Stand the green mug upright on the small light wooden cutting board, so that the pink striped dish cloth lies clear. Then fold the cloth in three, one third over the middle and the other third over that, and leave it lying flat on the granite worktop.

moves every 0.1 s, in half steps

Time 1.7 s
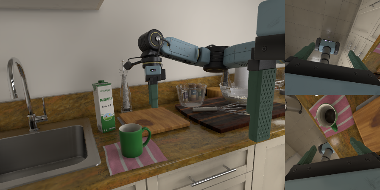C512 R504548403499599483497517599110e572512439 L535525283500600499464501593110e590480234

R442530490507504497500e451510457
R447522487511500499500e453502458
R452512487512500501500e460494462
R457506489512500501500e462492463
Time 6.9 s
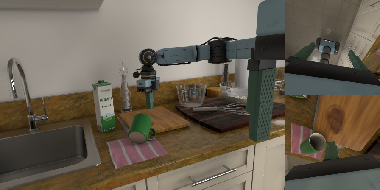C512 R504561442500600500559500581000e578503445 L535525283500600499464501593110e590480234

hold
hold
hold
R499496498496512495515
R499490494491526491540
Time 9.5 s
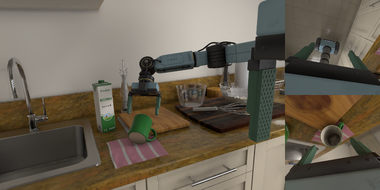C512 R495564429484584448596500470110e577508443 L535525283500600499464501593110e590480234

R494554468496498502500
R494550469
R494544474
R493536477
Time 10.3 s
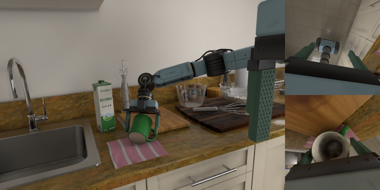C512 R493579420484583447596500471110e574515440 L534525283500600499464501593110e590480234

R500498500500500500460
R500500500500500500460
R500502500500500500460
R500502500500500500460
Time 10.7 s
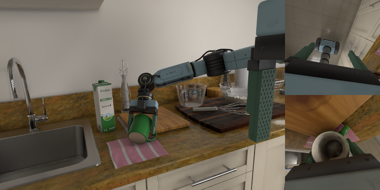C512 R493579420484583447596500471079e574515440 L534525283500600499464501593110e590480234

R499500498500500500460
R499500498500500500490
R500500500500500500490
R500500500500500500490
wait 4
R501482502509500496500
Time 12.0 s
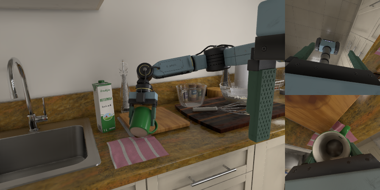C512 R494570423489592463596500472078e575510441 L535525283500600499464501593110e590480234

R514474535533500491500
R515478537532500489500
R519480540534500488500
R521484543535500490500
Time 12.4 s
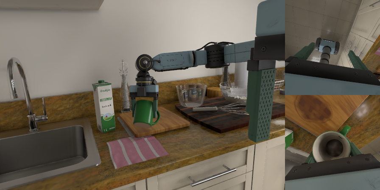C512 R498565431497599487596500472078e574507442 L534525283500600499464501593110e590480234

R520486546535500490500
R520488548532500489500
R522492547532500489500
R524498551535500490500
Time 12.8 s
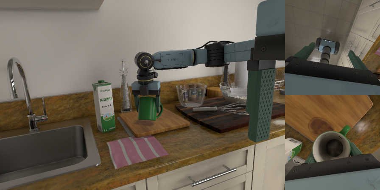C512 R502563441504599513596500472078e575506442 L534525283500600499464501593110e590480234

R524500551535500490500
R525500552534502488500
R524498551532500489500
R520500546533500491500
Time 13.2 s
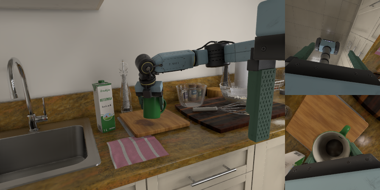C512 R507563453511592538596500472078e575507442 L534525283500600499464501593110e590480234

R518504538531500492500
R512516525519500493500
R507526514
R503518505
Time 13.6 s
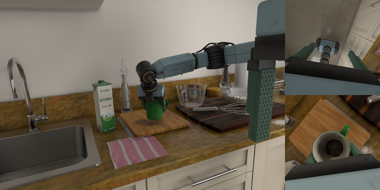C512 R510567459515585551596500472078e575508442 L534525283500600499464501593110e590480234

R503506501
hold
hold
R499506498
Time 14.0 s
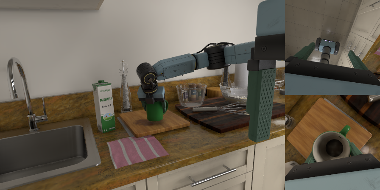C512 R510568459515585551596500472078e575508442 L534525283500600499464501593110e590480234

R499512498
R500516500
R500516500
R500516500
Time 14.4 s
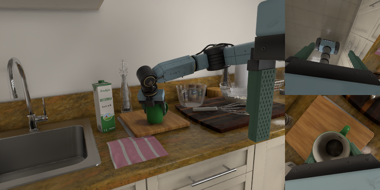C512 R510571459515585551596500472078e574509442 L534525283500600499464501593110e590480234

R500516500500500500532
R500514500
hold
hold
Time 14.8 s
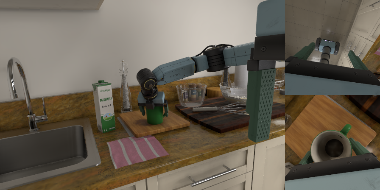C512 R510574459515585551596500472109e574510441 L534525284500600499464501593110e590480234

hold
hold
hold
hold
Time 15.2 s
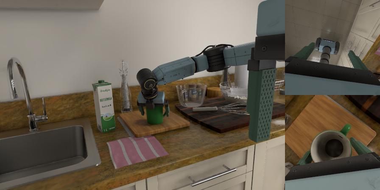C512 R510574459515585551596500472110e574510441 L534525283500600499464501593110e590480234

hold
R498478492
R496456482
R493434470
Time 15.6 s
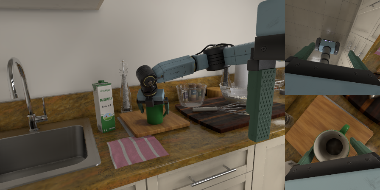C512 R509569457515585551596500472110e574509441 L534525283500600499464501593110e590480234

R493424457498502501493
R499438432488504503500
R504466410478506506486
R510492396471508509500
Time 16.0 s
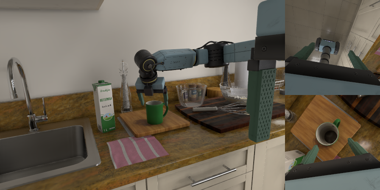C512 R509556443514589543595500470093e573507441 L535525283500600499464501593110e590480234

R513510392468508511492
R514516389468510511500
R513518388468510511488
R512528390470508512500
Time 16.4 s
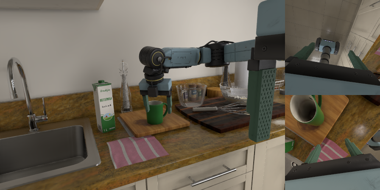C512 R512559420508597521593500463073e574507442 L535525283500600499464501593110e590480234

R512538395472508511488
R512548404477506508500e496506497
R510552413481504507494
R508546432486504504500
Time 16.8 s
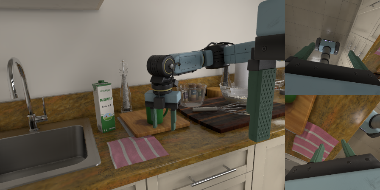C512 R515568399502600504591500459055e574508441 L535525283500600499464501593110e590480234

R507536455491504504500
R504520476
hold
R499500498
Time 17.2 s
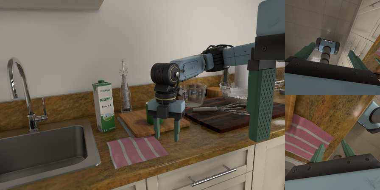C512 R516573393500600500591500457055e573510440 L535525283500600499464501593110e590480234

hold
R500504500500500500474
R504522498500498500500
R505540496
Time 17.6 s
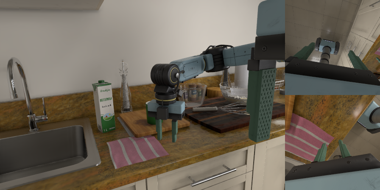C512 R516575392500600500591500458032e573511440 L535525283500600499464501593110e590480234

R503544496500498500500
R502538499
R502532499
R502528499
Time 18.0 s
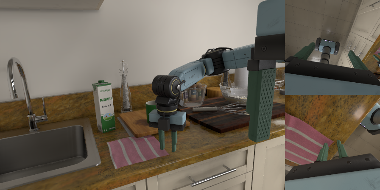C512 R516583392500600500591500459029e572513439 L535525283500600499464501593110e590480234

R500526500
R498524501500500500492
R496514502
R496508502499500498491
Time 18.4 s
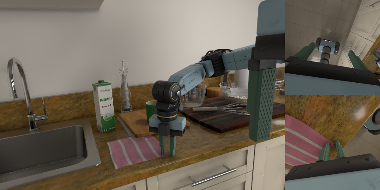C512 R516587392499600500591501459021e572515439 L535525283500600499464501593110e590480234

R493508503
R491508504499500498494
R493508503500500500494
R498508501500500500495
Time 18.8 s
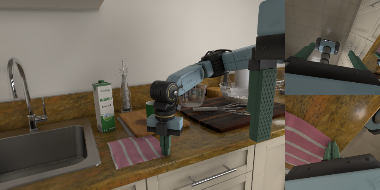C512 R514587393500600500591500459003e572515438 L535525283500600499464501593110e590480234

R501508502
hold
hold
R514500498
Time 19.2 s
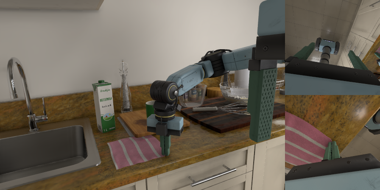C512 R515587393499600500591501459001e572515438 L535525283500600499464501593110e590480234

R530492493
R540490490
R543494488
R541498487
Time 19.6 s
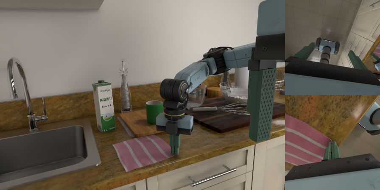C512 R523585390499600500591500459001e575512441 L535525283500600499464501593110e590480234

R535500490
R522500494
hold
hold
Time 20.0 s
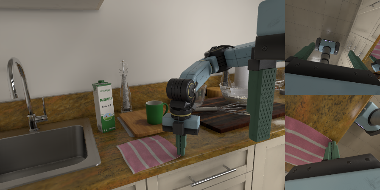C512 R527585389500600500591500459001e576511443 L535525283500600499464501593110e590480234

hold
hold
R485486501
R469474504
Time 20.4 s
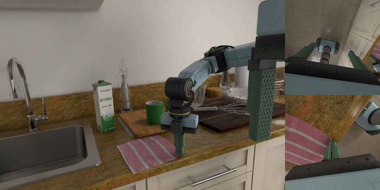C512 R525583389500600500591500459001e576511442 L535525283500600499464501593110e590480234

R460472508500504500500
R455478512500508500500
R452484516500514500500
R452490520500520500500
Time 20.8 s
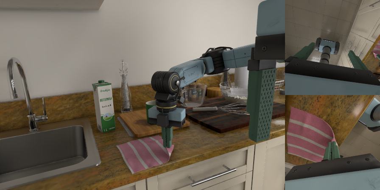C512 R515579392500600500587500451001e573513440 L535525283500600499464501593110e590480234

R454494524500522500500
R456496528500524500500
R462496531500528500500
R467498538500534500500
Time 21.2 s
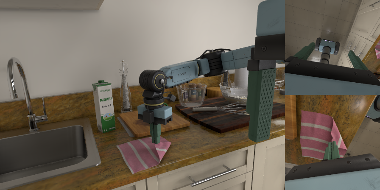C512 R506578399501600500576499435001e570514437 L534525283500600499464501593110e590480234

R470498541501536502500
R476500542501538502500
R483500543500538500500
R490500545500536500500
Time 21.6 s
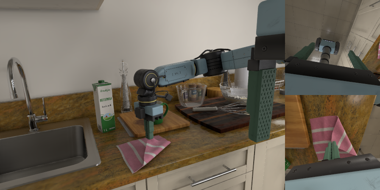C512 R501578408500600500555499417001e569514437 L534525283500600499464501593110e590480234

R499502540501536502500
R508504536501538502500
R521504530500536500500
R532506520500536500500
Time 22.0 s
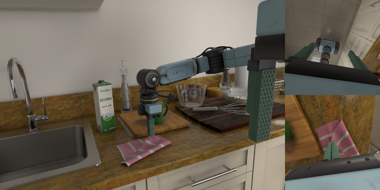C512 R504579415500600500531500405001e573512440 L534525283500600499464501593110e590480234

R541508512500538500500
R544512504500536500500
R540520496499532498500
R536528492499526498500
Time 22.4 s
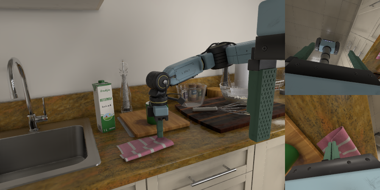C512 R513582416500600500506500400001e579508444 L535525283500600499464501593110e590480234

R534530493500514500500
R536526496
R531508501
R524490504
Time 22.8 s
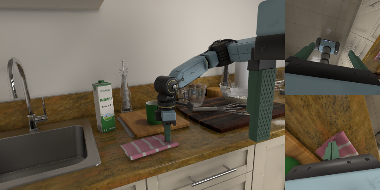C512 R520586415500600500502500400001e582505447 L535525283500600499464501593110e590480234

R515490504
hold
hold
hold
hold
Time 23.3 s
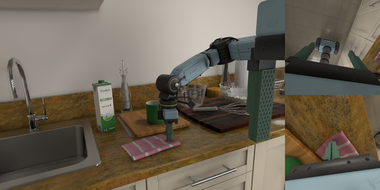C512 R521585416500600500502500400001e583503447 L534525283500600499464501593110e590480234

R498500501500502500528
R497500504
R496498506
R497494508
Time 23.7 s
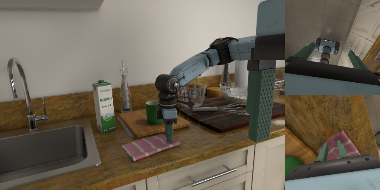C512 R520585416500600500501500400029e583503447 L534525283500600499464501593110e590480234

R497478508
R495460509500498500500
R483450506500488500500
R468454502500476500500
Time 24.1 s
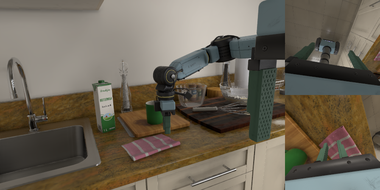C512 R518576418500600500507500400029e584501448 L535525283500600499464501593110e590480234

R450470497500462500500
R439486493500448500500
R433496490502442499500
R430498489502442499500
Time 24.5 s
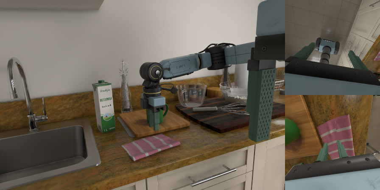C512 R504573416500600500544500410029e576509443 L535525283500600499464501593110e590480234

R430500489500444500500e446530455
R430498489500444500500e446522451
R430498489501442502500
R432500488501442502500
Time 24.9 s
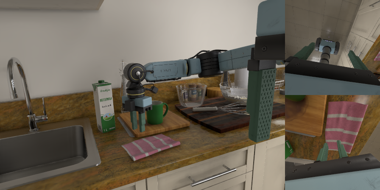C512 R489573414500600500577500436029e564515431 L535525283500600499464501593110e590480234

R436500491501444502500
R438500492501448502500
R450500493501460502500
R466498494501472502500
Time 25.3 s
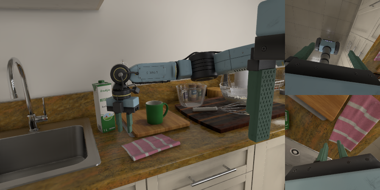C512 R478572412500600500594500466029e553516418 L534525283500600499464501593110e590480234

R484500499501484502500
R494500501
R498500501500500500500
hold
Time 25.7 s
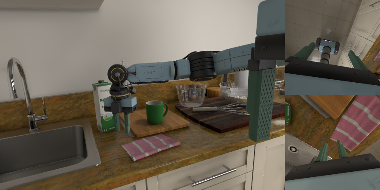C512 R476572412500600500595500470029e551515415 L535525283500600499464501593110e590480234

hold
R496522500
R494544501
R493548499
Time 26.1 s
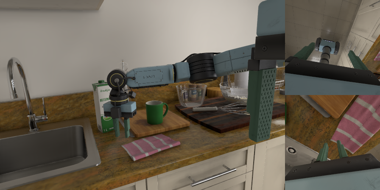C512 R475578412500600500595500470029e550517413 L534525283500600499464501593110e590480234

R496538500
R500532500
R500528500
R498526501
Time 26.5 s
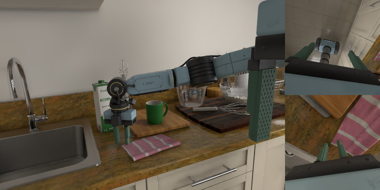C512 R475585412500600500595500470029e549519410 L535525283500600499464501593110e590480234

R500524500500500500492
R504516498
R507508497500500500483
R510508498
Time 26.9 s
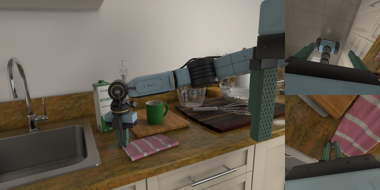C512 R476587411500600500595500470012e549520409 L535525283500600499464501593110e590480234

R510508498
R508508498500500500494
R506508499500502500494
R501508502500500500495
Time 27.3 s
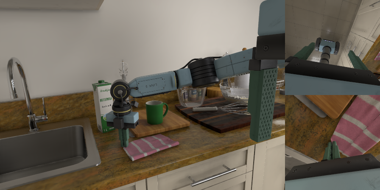C512 R477587411499600500595501469003e551521413 L535525283500600499464501593110e590480234

hold
hold
hold
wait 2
R513492500
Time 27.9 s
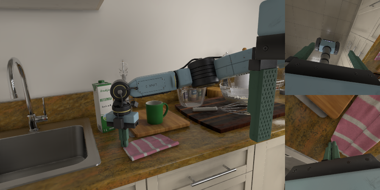C512 R477587411500600500595500470002e551521413 L535525283500600499464501593110e590480234

R528476498
R538464495500504500500
R545464492500508500500
R549476486499514498500
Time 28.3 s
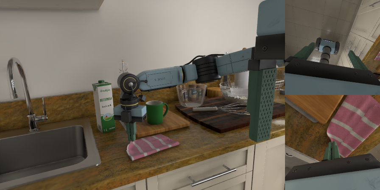C512 R486580409499600500594501466002e558519424 L535525283500600499464501593110e590480234

R551488481499522498500
R549494477499526498500
R547496473499528498500
R538498469500532500500
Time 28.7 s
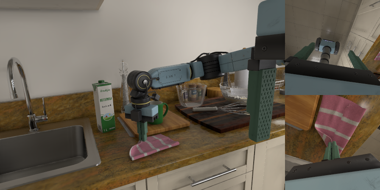C512 R496579404500600500586500448002e565517432 L535525283500600499464501593110e590480234

R532500465500536500500
R525502464499538498500
R520502462499538498500
R513504456500540500500
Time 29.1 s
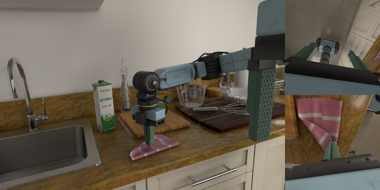C512 R501579396500600500568500427002e566517433 L535525283500600499464501593110e590480234

R506504457500540500500
R496504460500538500500
R485504463500538500500
R472504469500540500500
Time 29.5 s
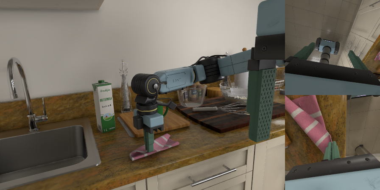C512 R500580387500600500544500410002e563520429 L535525283500600499464501593110e590480234

R461502474500538500500
R456504481500536500500
R453508489500534500500
R461516496500528500500
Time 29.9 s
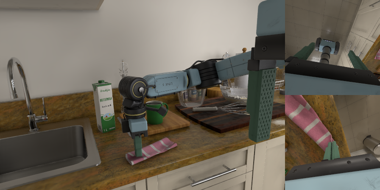C512 R490581384501600500519500402002e557523420 L534525283500600499464501593110e590480234

R471518500499518503500
R486512502501510502500
hold
hold
